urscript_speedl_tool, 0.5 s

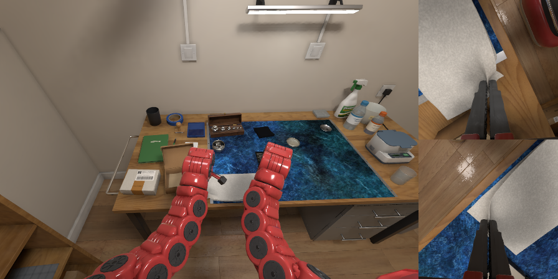R 231 711 437, -1 100 5, -70 -4 72, 2. L -22 739 434, 0 100 1, -37 0 -93, 3. Camera 1506, 0 69 73, 100 0 0

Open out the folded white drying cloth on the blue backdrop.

speedl(in_tool([0.000, 0.000, 0.000, 0.00, 0.00, 0.00]), a=5) # right
rq_move(250) # right
speedl(in_tool([0.000, -0.005, -0.035, 0.03, -0.02, 0.00]), a=5) # left
rq_move(255) # left
